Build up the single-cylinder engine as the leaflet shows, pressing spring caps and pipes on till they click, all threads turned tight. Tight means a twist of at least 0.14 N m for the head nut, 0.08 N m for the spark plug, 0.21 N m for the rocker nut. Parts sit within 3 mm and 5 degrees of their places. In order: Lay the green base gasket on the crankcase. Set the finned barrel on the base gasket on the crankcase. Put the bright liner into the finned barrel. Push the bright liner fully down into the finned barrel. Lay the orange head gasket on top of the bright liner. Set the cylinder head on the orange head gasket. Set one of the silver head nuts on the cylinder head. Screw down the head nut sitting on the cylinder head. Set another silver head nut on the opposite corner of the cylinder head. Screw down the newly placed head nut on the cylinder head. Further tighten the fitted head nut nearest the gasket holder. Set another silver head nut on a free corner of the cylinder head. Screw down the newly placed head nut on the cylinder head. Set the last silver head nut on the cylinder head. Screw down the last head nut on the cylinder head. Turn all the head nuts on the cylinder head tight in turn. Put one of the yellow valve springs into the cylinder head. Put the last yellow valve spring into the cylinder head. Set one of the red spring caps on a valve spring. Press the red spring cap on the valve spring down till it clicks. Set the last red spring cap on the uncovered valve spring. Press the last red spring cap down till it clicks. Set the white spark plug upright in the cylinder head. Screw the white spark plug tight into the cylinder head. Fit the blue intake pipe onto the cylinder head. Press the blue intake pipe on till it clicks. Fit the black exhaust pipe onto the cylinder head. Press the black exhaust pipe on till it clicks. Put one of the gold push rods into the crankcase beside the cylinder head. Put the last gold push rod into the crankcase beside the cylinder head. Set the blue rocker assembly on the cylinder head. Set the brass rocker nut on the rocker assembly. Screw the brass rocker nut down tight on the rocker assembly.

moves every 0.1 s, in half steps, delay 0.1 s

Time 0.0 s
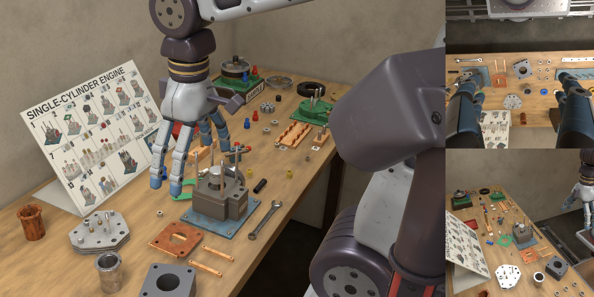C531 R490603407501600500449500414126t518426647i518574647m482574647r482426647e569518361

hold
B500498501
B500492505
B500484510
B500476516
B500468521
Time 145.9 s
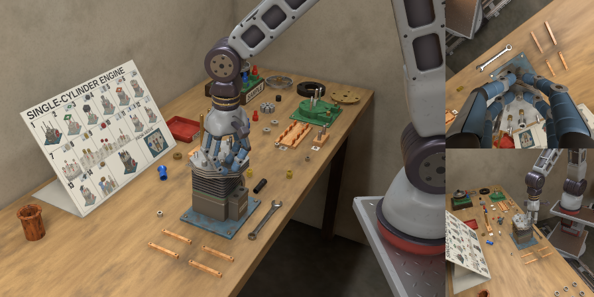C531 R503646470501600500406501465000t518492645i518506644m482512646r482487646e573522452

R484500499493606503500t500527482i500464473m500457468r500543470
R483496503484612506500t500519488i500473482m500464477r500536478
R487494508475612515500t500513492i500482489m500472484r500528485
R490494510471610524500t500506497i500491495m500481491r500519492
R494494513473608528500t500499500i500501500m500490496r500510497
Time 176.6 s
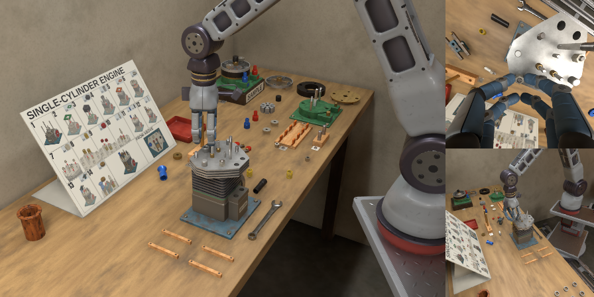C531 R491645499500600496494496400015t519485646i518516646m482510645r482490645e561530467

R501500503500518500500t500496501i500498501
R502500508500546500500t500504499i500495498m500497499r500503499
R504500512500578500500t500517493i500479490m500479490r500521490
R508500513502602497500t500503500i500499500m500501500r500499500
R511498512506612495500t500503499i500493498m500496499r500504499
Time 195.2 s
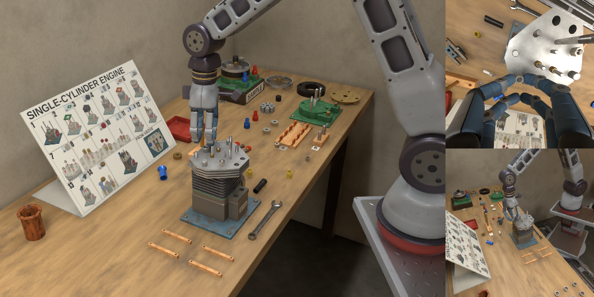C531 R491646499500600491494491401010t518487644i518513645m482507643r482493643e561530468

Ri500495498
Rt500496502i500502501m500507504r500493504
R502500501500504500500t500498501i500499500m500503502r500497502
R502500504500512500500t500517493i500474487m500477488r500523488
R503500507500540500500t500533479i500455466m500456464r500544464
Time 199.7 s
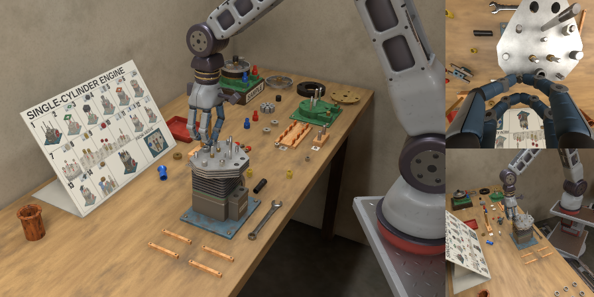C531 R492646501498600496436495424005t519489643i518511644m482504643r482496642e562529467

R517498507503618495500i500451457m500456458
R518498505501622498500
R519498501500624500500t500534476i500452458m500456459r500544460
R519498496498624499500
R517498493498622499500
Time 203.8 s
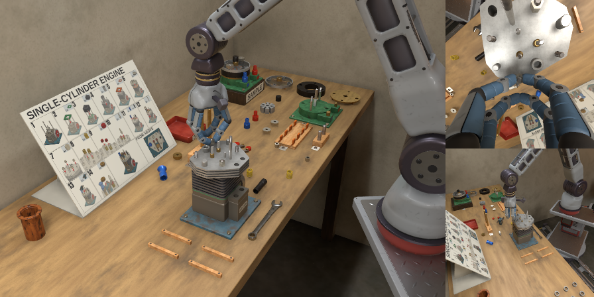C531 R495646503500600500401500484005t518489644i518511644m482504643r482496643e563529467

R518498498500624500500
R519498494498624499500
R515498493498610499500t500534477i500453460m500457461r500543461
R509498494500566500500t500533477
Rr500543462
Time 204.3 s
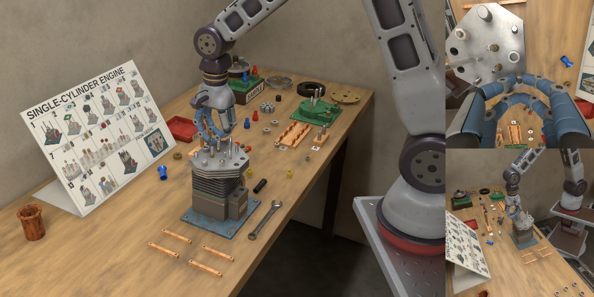C531 R498646502500600500422500563006t518489644i518511644m482504643r482496643e566527466

Ri501453461m500457462
hold
R500498500498498499500t501523487i500465478m500468478r500531478
R500498500498492499500t500506497i500490496m500491496r500509496
R496498502500474500500t500499500i500500501m500499500r500500501
R491500503500442500500m500500499r500500499
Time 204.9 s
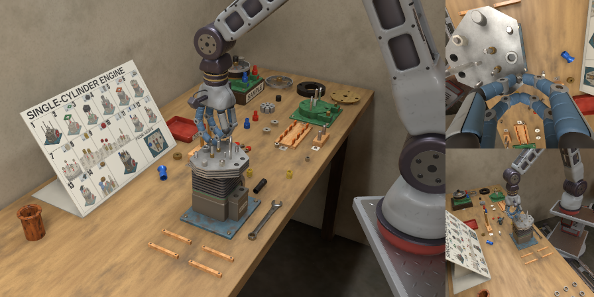C531 R498646502501600500420501560008t518488644i518512645m482505644r482495644e565527466

R488500504500412500500t500500499i500500499m500500499r500500499
R484500501500390500500t500501499i500500499
R483500500500380500500
R482502497500376500500i500498499
R483500496499378502500
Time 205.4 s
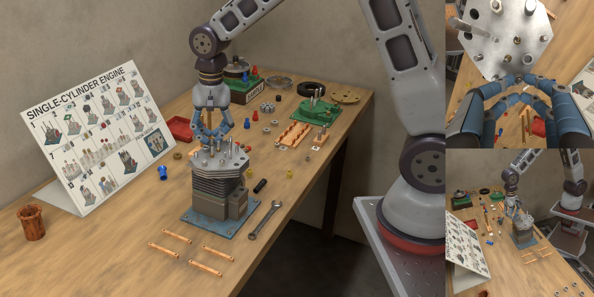C531 R494646502500600500406500466012t518486644i518514645m482507644r482493643e563529467

R486500493493386507500i500497499
R490500490488390511500t500502500
R491500489489388509500
R493500485495386504500
R496500488500420500500t500502499
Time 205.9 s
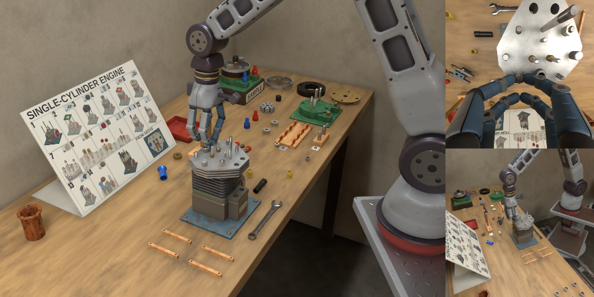C531 R491646499499600491479491403011t518486644i518513645m482507643r482493643e561530468

Ri500496499
R500500500500494500500
Ri500496498
hold
Rt501496502i500501501m500505503r500495503
R499500502500506500500t501510496i500481492m500485493r500515493
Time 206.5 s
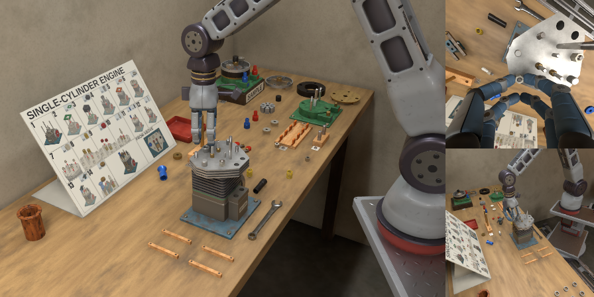C531 R491646499500600491494491401011t518486644i518514645m482507644r482492644e560530468

R501500503500518500500t501527485i500460474m500464474r500536474
R503500507500548500500t500535477i500452460m500456460r500544460
R504500512500580500500t500535474i500452456m500456457r500544457
R508500513507598497500t500536473i500451455m500455456r500545456
R509498511513602492500t500534475i500452456m500456458r500544458
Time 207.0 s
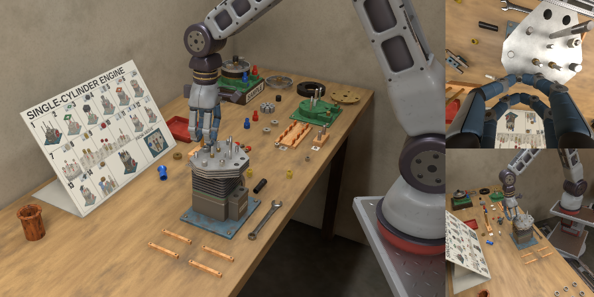C531 R492646501497600494446493416005t518489643i518511644m482504642r482496642e562529468

R512498508510608490500t500534475i500451454m500455457r500544457
R514498507505618493500t500535474i500451454m500455456r500545456
R518498505501624498500
R518498503500624500500
R518498498498624499500
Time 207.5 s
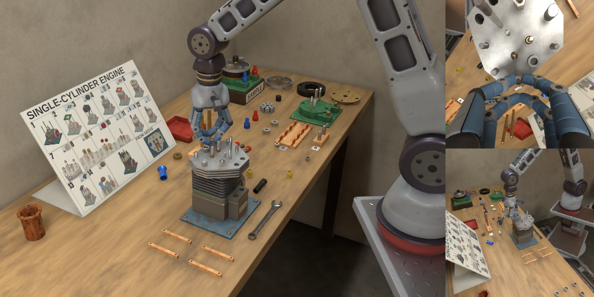C531 R496646503500600500400500504005t518489643i518510644m482504642r482496642e564528467

R517498493498624499500
R513498492498594499500
R505498496500546500500
R501498498
hold
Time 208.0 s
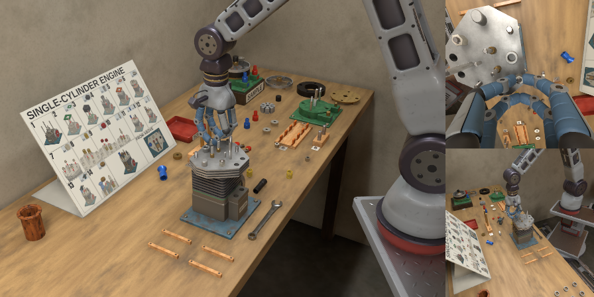C531 R498646502500600500423500564005t518489643i518510644m482504642r482496642e566527466

Rt501534476i500452457m500456458r500544459
R498498499498494499500t500518491i500472484m500474484r500525484
R497498501498488499500t499500500i500499500m500499500r500501500
R494498501500462500500t500499500i500500501m500500501r500500501
R491498503500428500500i500501500m500500499r500500499
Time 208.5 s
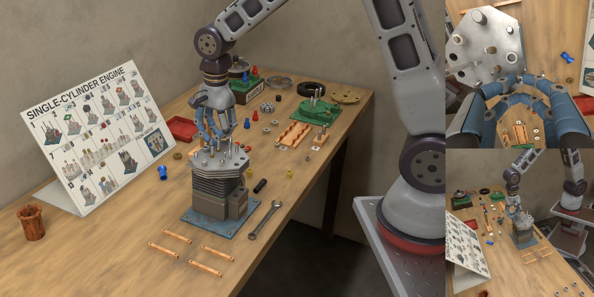C531 R498646502500600500419500559009t518487644i518511645m482506644r482494643e565527466

R485500504500400500500m500499499r500501499
R483502503500386500500t500501499i500498499
R481500499500380500500
R483500496500376500500t499502499i500497499
R485500494498380503500
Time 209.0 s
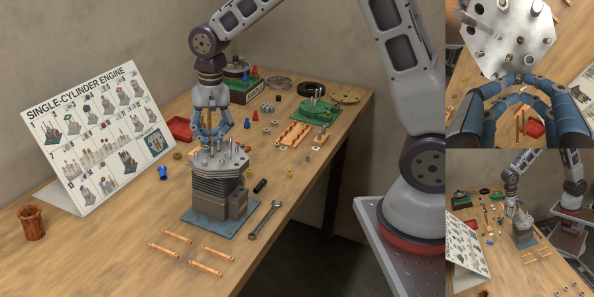C531 R494646502500600500405500469012t518485644i518513645m482507644r482493643e562529467

R488500492490388510500t500503499i500497498
R490500490488390511500i500496498
R492500487493384507500
R492500487498398503500t500503499i500495498
R497500491500440500500i500494498
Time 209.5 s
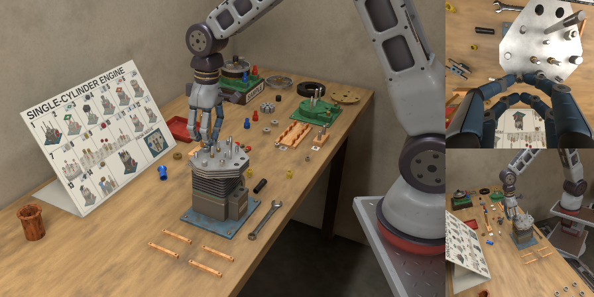C531 R491646499498600491478491403011t518486644i518513645m482507644r482493643e561530468

Rt500504498
hold
hold
R502500501500504500500t500495503i500501501m500505503r500495503
R501500503500512500500t500511496i500479490m500481491r500518491
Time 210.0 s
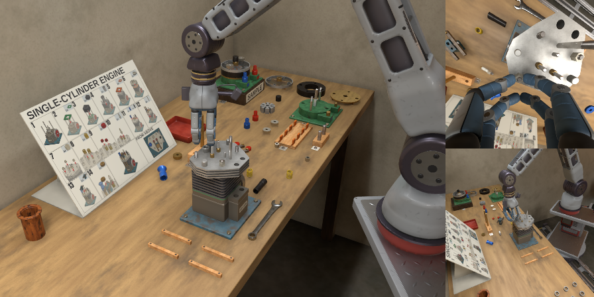C531 R491646499500600491493491401010t518486644i518513645m482507644r482493644e561530468

R501500506500532500500t500527484i500459471m500461471r500538471
R502500508500554500500t500538472i500449452m500452451r500548452
R505500511504578498500i500451454m500454453r500546454
R508498513509598494500t501537473i500450453m500454453r500546454
R511498512508612491500r500546454
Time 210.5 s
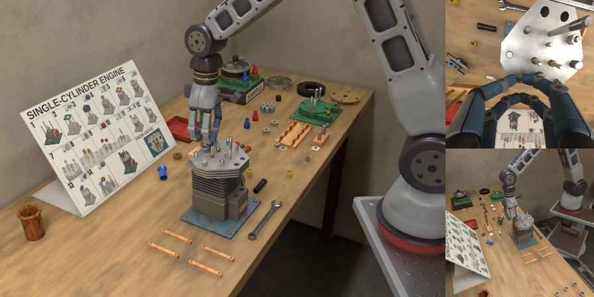C531 R492646501498600495442495419005t518489643i518510644m482504643r482496642e562529468

R515498510506620492500
R517498507503622495500
R518498503502620497500
R513498502499584497500
R506498499498538499500
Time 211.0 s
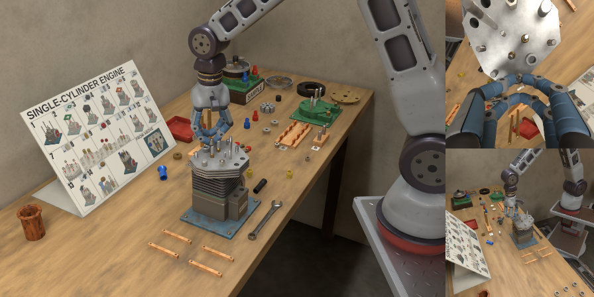C531 R496646503500600500400500504005t519488643i518510644m482504643r482496642e563528467

R501498498
hold
Rt499532479i500455463m500458462r500542463
R499498497500496500500t500515493i500477488m500479488r500521488
R498498499500490500500t501500500i500499500m500499500r500501500
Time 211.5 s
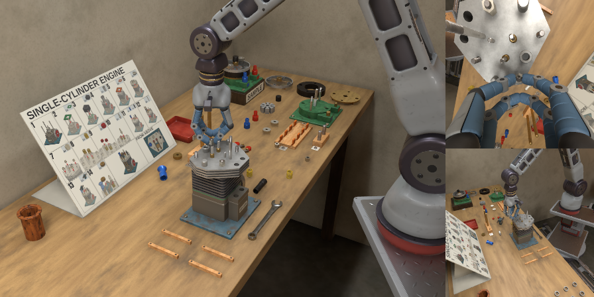C531 R496646503500600500400500507006t519488644i518510644m482504643r482495643e564528467

R497498498500472500500t501500500i500500501m500500501r500500501
R494500498498452499500t500500499i500500499m500500499r500500499
R489500495498422499500i500499499m500499499r500501499
R485500494500396500500
R486500493497386505500
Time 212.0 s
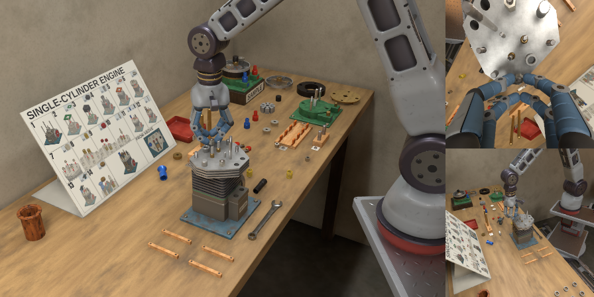C531 R494646502501600499407500464011t519486644i518513645m482507644r482493644e562529467

R488500492490390510500i500497499
R491500492488390511500
R492500487494382505500t500502499i500496498
R495500487499404502500i500495498
R497500493500450500500
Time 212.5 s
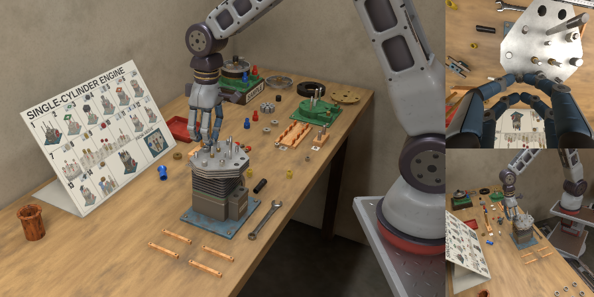C531 R491646499499600492482492402011t519486643i518513645m482507644r482493644e561530468

Rt500502499i500495498
R500500500
R500500500500500500500i500494498
R500500500500504500500t499502500i500491497m500493497r500506498
R501500503500510500500t499519492i500469482m500470481r500529482
